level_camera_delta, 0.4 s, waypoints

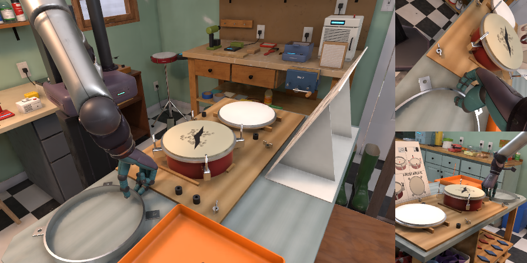R -186 452 493, -20 94 -27, 61 33 72, 20, tips 15 29 124, 23 64 123, 6 64 124, -10 40 62, -21 39 58. Base. Camera 469, -2 50 87, 100 5 0

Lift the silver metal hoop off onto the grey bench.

R501460502500500500505t500500500i502508503m500502501r500500503l500500501 B500500500
